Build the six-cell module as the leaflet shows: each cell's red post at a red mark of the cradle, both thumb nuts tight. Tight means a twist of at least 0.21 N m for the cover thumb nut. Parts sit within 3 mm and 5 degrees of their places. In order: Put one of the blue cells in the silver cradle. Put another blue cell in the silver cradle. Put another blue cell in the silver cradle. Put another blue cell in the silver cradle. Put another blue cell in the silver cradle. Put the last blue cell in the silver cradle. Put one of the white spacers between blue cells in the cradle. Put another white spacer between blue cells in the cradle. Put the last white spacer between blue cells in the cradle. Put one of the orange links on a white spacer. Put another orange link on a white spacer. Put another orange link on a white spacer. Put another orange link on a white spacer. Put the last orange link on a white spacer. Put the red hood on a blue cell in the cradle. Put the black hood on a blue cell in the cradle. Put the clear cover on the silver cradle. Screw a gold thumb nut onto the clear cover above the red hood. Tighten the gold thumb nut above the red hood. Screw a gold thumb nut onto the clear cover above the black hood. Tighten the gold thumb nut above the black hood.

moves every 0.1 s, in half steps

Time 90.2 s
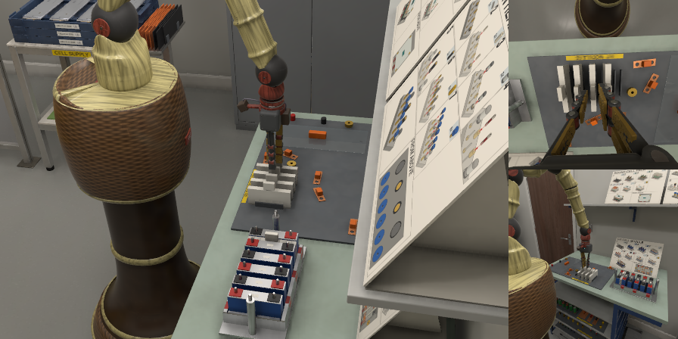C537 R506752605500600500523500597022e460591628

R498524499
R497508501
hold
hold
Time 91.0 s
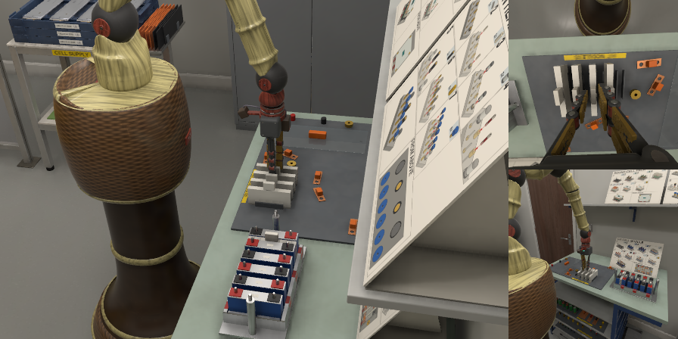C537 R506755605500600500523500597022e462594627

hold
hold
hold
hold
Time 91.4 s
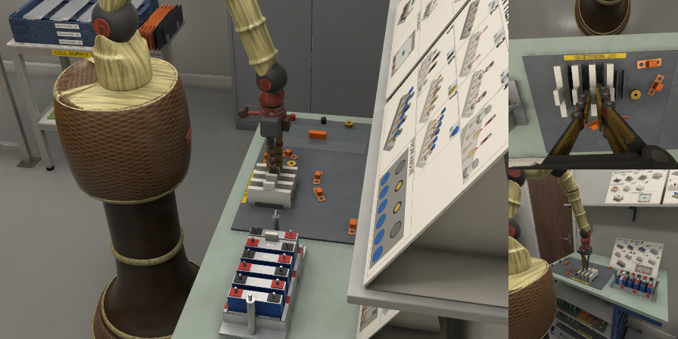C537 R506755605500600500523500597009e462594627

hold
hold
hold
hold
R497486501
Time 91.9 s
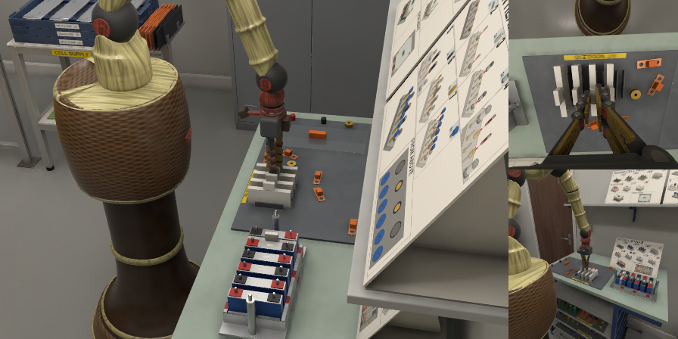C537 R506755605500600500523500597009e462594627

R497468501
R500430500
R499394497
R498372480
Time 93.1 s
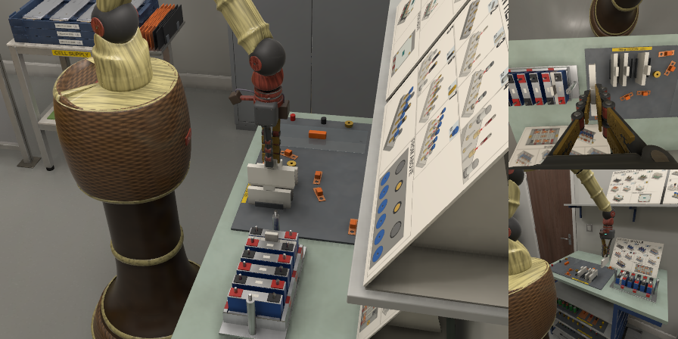C537 R503720562500600501523499597009e445582615

R486498363
R488496362
R489500366
R489510384
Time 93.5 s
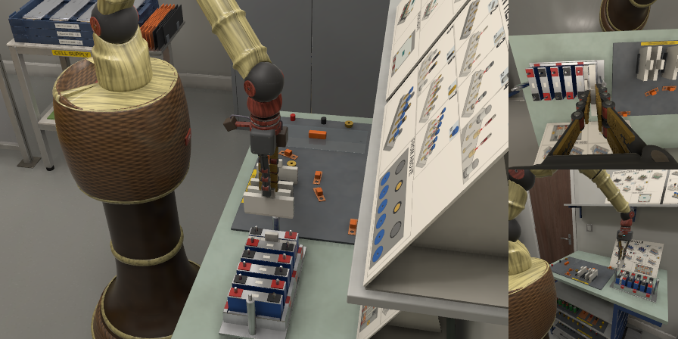C537 R501720534500600501523499597009e447590600

R490524413
R493540451
R496548479
R497540497
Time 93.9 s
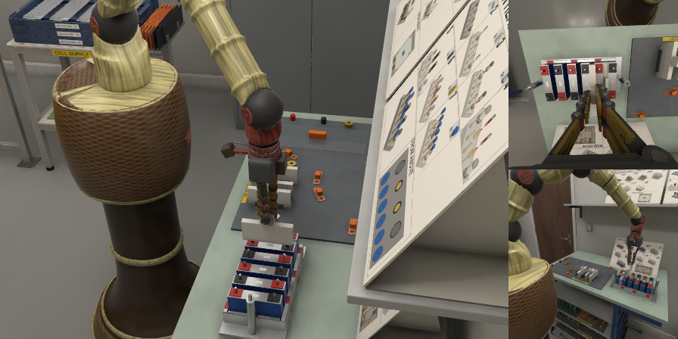C537 R500728521500600501523499597009e449599591

R497522501
R499508502
Re510504491
hold
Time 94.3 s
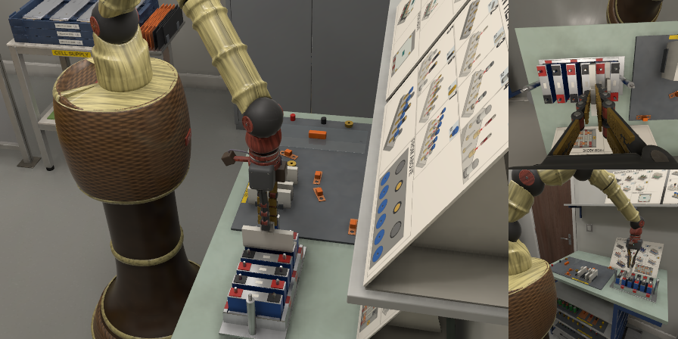C537 R500732521500600500523500597009e450601590

hold
R497500503
R496506505
R496518505
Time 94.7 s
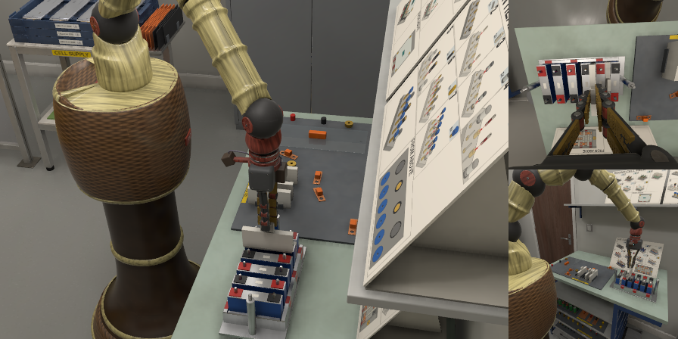C537 R500733521500600500523500597009e450601589

R498528504
R499536502
R499538502
R498538504
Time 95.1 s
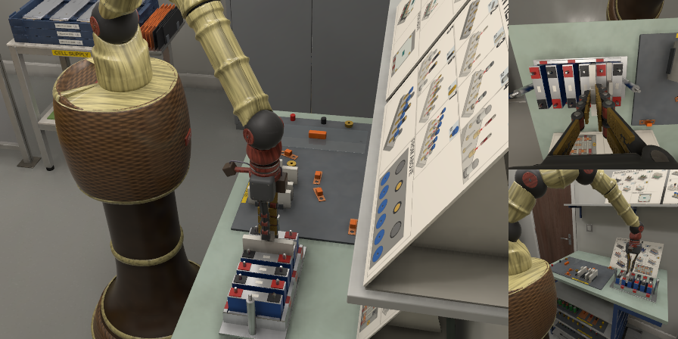C537 R500740521500600500523500597009e451605587

R497538503
R497534503
R497534503
R498522504
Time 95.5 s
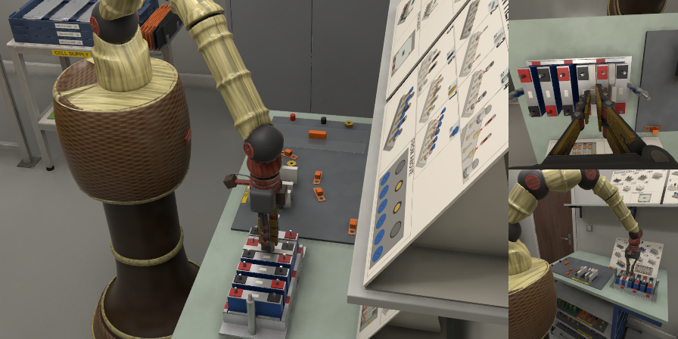C537 R500749521500600500523500597009e453610585

R499510502
R499502502
hold
hold
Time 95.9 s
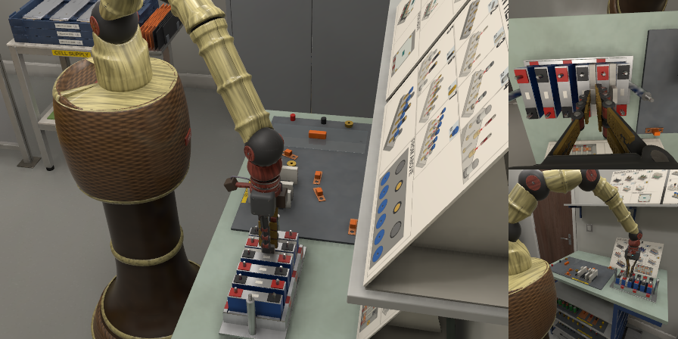C537 R500750521500600500523500597009e453611584

R497502503500500500513
hold
hold
hold
hold
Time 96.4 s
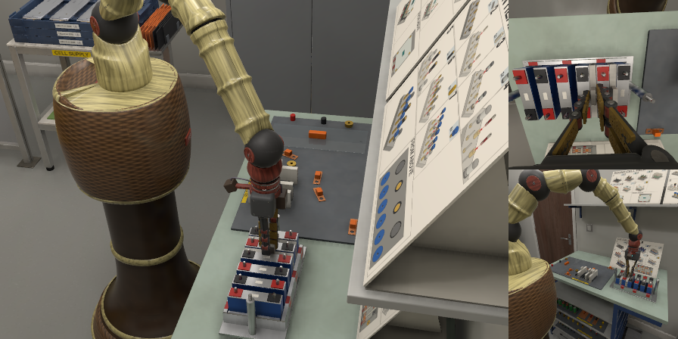C537 R500751521499600500523500597018e453612584

hold
R498494504
hold
hold
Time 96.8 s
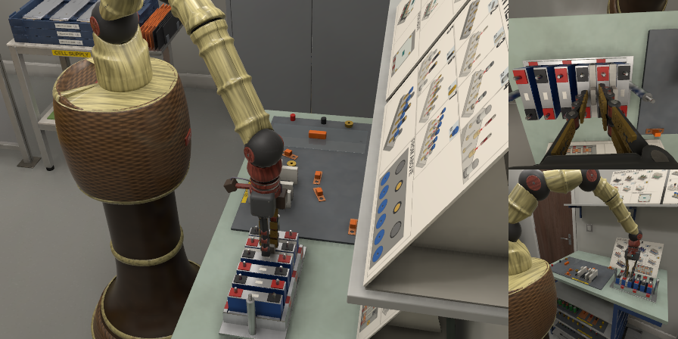C537 R500751521500600500523500597022e453611584

hold
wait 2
R498494505
hold
hold
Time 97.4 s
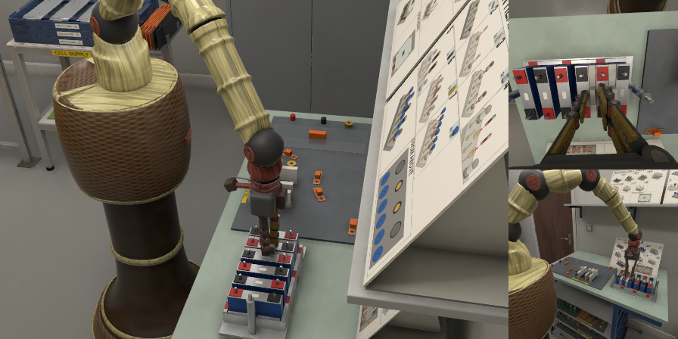C537 R500750521500600500523500597022e453611585

hold
R497482501
R497464503
R499436506
R498422519
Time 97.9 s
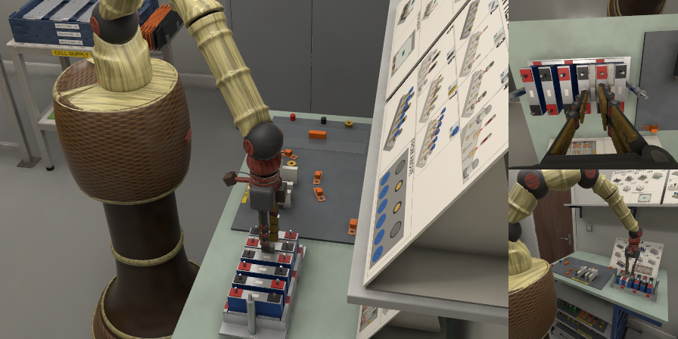C537 R500744521500600500523500597022e452607586

R502436546
R505468579500500500500
R510490611
R513494630
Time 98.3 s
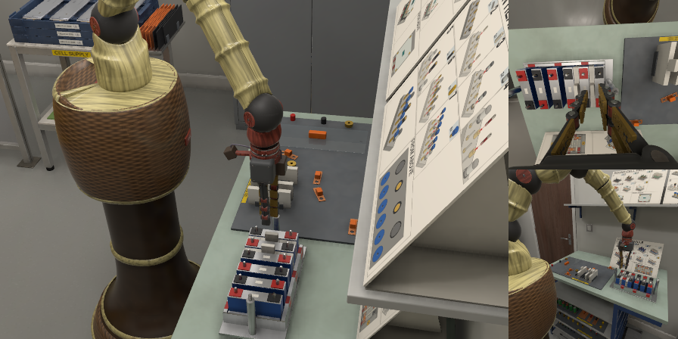C537 R501736535500600499523501597022e451597596

R512496643
R509496644
R509496644
R510496642503498499500
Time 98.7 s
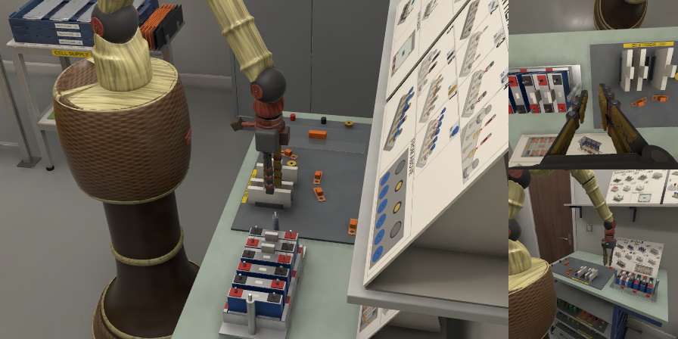C537 R504736565500600499523501597022e452588612

R510496642
R510496642
R512496643502500501500
R512498638
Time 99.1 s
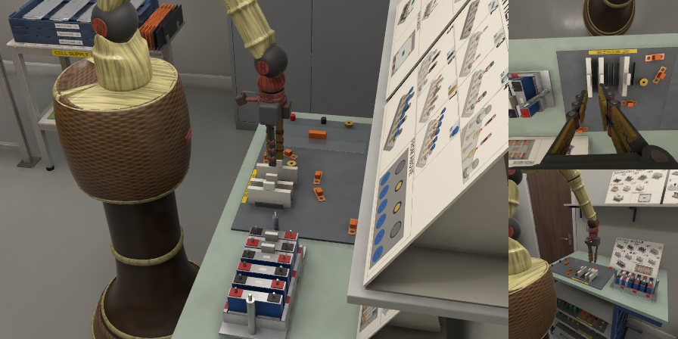C537 R506736594500600499522501598022e452583627

R509502620
R508508593
R502526555
R502538525
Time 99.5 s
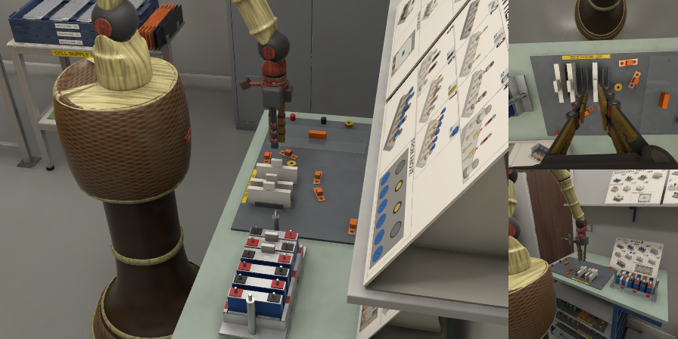C537 R508739614500600499522501598022e455582636

R499538506
R498526499
hold
R496500500
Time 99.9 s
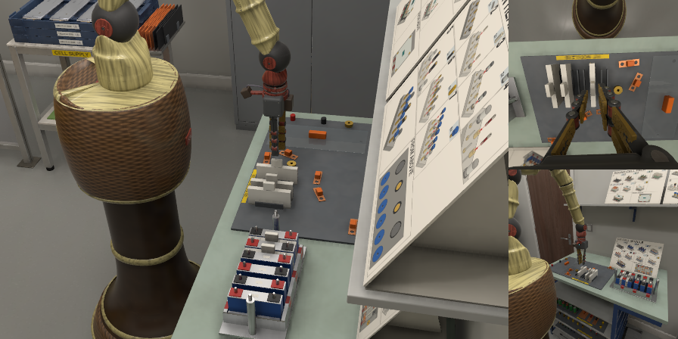C537 R508745614500600500522500598022e458586635

hold
hold
hold
hold
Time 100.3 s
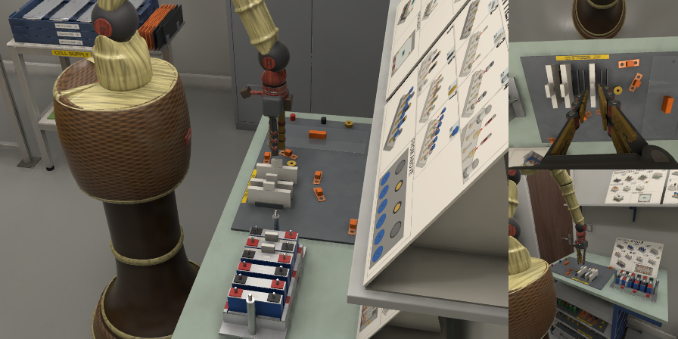C537 R508745614500600500522500598022e458586635

R499498497
R499498497
hold
hold
hold
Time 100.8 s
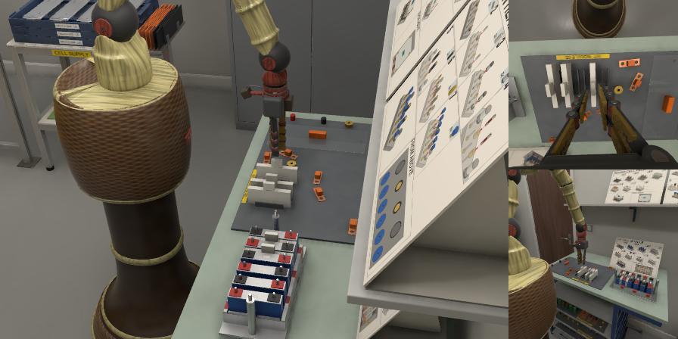C537 R508745614500600500522500598022e458586634

R497504501
R497514501
R496532500
R497544501500502500500
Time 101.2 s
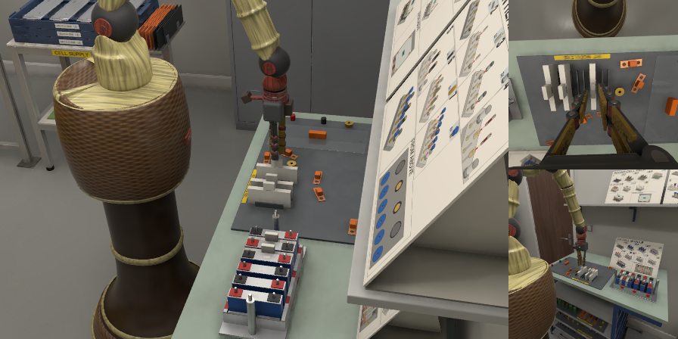C537 R508750614500600500522500598022e461589634

R497540501
R498524499
R496508500
hold
